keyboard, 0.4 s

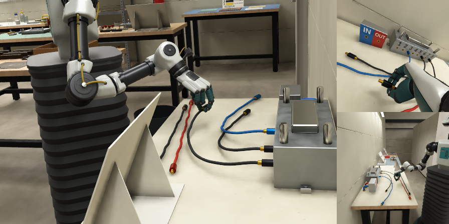R 85 443 1466, 11 99 11, 79 -2 -61, 11, tips 15 32 124, 24 59 125, 7 57 125, -10 40 60, -21 40 54. Base. Camera 521, -3 29 96, 100 9 0

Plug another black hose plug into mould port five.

> a2 r10 s8 e8 j1 x11 thumb 0 2 0 ring 0 1 -1 little 0 1 -2
